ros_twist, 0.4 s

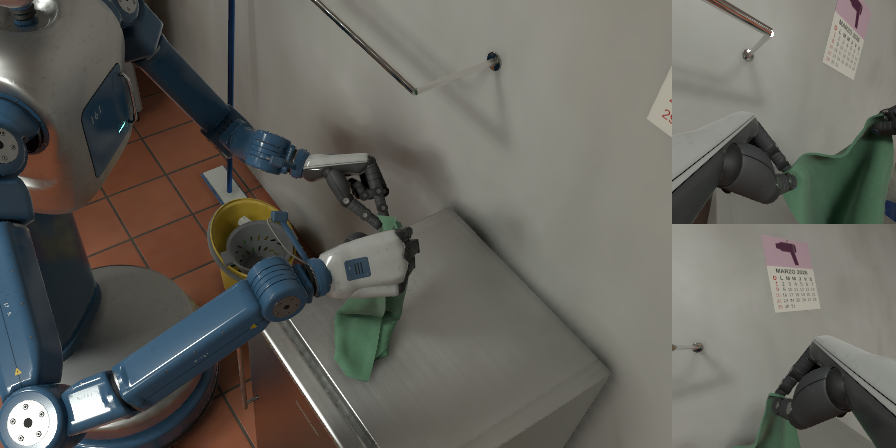R 821 -166 1171, 32 81 -48, 87 -6 48, 0, tips 21 53 177, 25 73 178, 9 64 89, -15 61 80, -31 59 72. L 765 -16 1044, 69 -51 -51, -71 -58 -40, 0, tips 22 -53 178, 24 -73 178, 9 -64 89, -15 -61 79, -31 -59 72. Camera 845 -1045 2176, -11 65 -75, 98 22 4

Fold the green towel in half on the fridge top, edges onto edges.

right_twist: {linear: {x: 0.007, y: -0.157, z: 0.071}, angular: {x: -0.13, y: -0.09, z: -0.22}}
right_gripper: {position: 0.000}
right_thumb: {thumb_x: 0.000, thumb_y: 0.000, thumb_z: 0.000}
right_index: {index_x: 0.000, index_y: 0.000, index_z: 0.000}
right_middle: {middle_x: 0.000, middle_y: 0.000, middle_z: 0.000}
right_ring: {ring_x: 0.000, ring_y: 0.000, ring_z: 0.000}
right_little: {little_x: 0.000, little_y: 0.000, little_z: 0.000}
left_twist: {linear: {x: 0.083, y: -0.094, z: 0.159}, angular: {x: 0.47, y: -0.16, z: -0.30}}
left_gripper: {position: 0.000}
left_thumb: {thumb_x: 0.000, thumb_y: 0.000, thumb_z: 0.000}
left_index: {index_x: 0.000, index_y: 0.000, index_z: 0.000}
left_middle: {middle_x: 0.000, middle_y: 0.000, middle_z: 0.000}
left_ring: {ring_x: 0.000, ring_y: 0.000, ring_z: 0.000}
left_little: {little_x: 0.000, little_y: 0.000, little_z: 0.000}
